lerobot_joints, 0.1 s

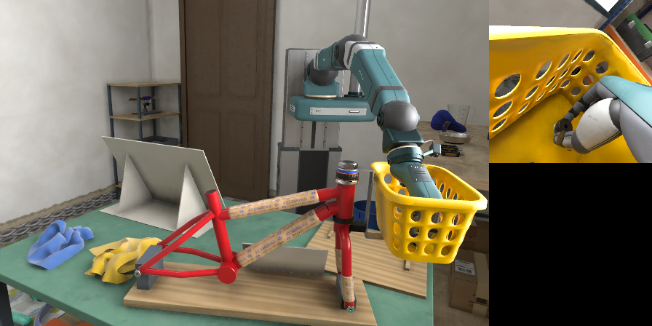R joints -1 75 45 23 0, 836 23 935, 0 0 -100, 100 1 0, 9, tips 15 29 125, 16 62 125, 7 44 63. Torso joints 756. Base. Camera 1439 -322 1234, -97 2 -26, 2 100 2
{"j1.pos": -0.6, "j2.pos": 75.4, "j3.pos": 44.6, "j4.pos": 23.1, "j5.pos": -0.1, "grip.pos": 10, "thumb_x.pos": 14.8, "thumb_y.pos": 29.0, "thumb_z.pos": 124.9, "index_x.pos": 15.6, "index_y.pos": 62.2, "index_z.pos": 125.3, "middle_x.pos": 6.9, "middle_y.pos": 44.1, "middle_z.pos": 63.5, "t1.pos": 756.1, "forward.pos": 0.0, "left.pos": 0.0, "turn_left.pos": 0.0}

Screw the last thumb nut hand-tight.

{"j1.pos": -0.6, "j2.pos": 75.5, "j3.pos": 44.6, "j4.pos": 23.1, "j5.pos": -0.1, "grip.pos": 16, "thumb_x.pos": 12.8, "thumb_y.pos": 24.0, "thumb_z.pos": 124.9, "index_x.pos": 16.6, "index_y.pos": 67.2, "index_z.pos": 125.3, "middle_x.pos": 6.9, "middle_y.pos": 44.1, "middle_z.pos": 66.5, "t1.pos": 756.1, "forward.pos": 0.0, "left.pos": 0.0, "turn_left.pos": 0.0}
